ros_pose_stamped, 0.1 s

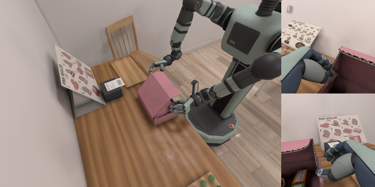R 578 -132 928, 62 62 -49, 78 -58 25, 30, tips 13 18 104, 17 61 105, 4 61 105, -11 61 102. L 617 103 923, 80 -54 -27, -60 -76 -27, 4, tips 15 -29 104, 18 -48 107, 4 -44 106, -11 -37 101. Base. Camera 900 433 1528, -23 -60 -76, -90 42 -6
right_pose: {position: {x: 0.5778, y: -0.1318, z: 0.9283}, orientation: {x: -0.740, y: -0.444, z: -0.490, w: 0.124}}
right_gripper: {position: 0.0303}
right_thumb: {thumb_x: 0.0126, thumb_y: 0.0179, thumb_z: 0.1043}
right_index: {index_x: 0.0174, index_y: 0.0609, index_z: 0.1053}
right_middle: {middle_x: 0.0037, middle_y: 0.0606, middle_z: 0.1052}
right_ring: {ring_x: -0.0106, ring_y: 0.0608, ring_z: 0.1021}
left_pose: {position: {x: 0.6166, y: 0.1035, z: 0.9231}, orientation: {x: 0.721, y: -0.336, z: 0.599, w: 0.093}}
left_gripper: {position: 0.0039}
left_thumb: {thumb_x: 0.0149, thumb_y: -0.0294, thumb_z: 0.1042}
left_index: {index_x: 0.0177, index_y: -0.0477, index_z: 0.1069}
left_middle: {middle_x: 0.0035, middle_y: -0.0441, middle_z: 0.1057}
left_ring: {ring_x: -0.0106, ring_y: -0.0370, ring_z: 0.1011}
base: {forward: 0.0000, left: 0.0000, turn_left: 0.000}

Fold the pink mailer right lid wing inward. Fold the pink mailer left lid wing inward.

right_pose: {position: {x: 0.5780, y: -0.1408, z: 0.9359}, orientation: {x: -0.739, y: -0.499, z: -0.430, w: 0.141}}
right_gripper: {position: 0.0383}
right_thumb: {thumb_x: 0.0126, thumb_y: 0.0124, thumb_z: 0.1043}
right_index: {index_x: 0.0174, index_y: 0.0659, index_z: 0.1053}
right_middle: {middle_x: 0.0037, middle_y: 0.0661, middle_z: 0.1052}
right_ring: {ring_x: -0.0106, ring_y: 0.0668, ring_z: 0.1020}
left_pose: {position: {x: 0.6167, y: 0.1019, z: 0.9201}, orientation: {x: 0.722, y: -0.342, z: 0.594, w: 0.098}}
left_gripper: {position: 0.0000}
left_thumb: {thumb_x: 0.0131, thumb_y: -0.0422, thumb_z: 0.0999}
left_index: {index_x: 0.0173, index_y: -0.0364, index_z: 0.1025}
left_middle: {middle_x: 0.0037, middle_y: -0.0403, middle_z: 0.1039}
left_ring: {ring_x: -0.0106, ring_y: -0.0369, ring_z: 0.1010}
base: {forward: 0.0001, left: 0.0000, turn_left: 0.000}
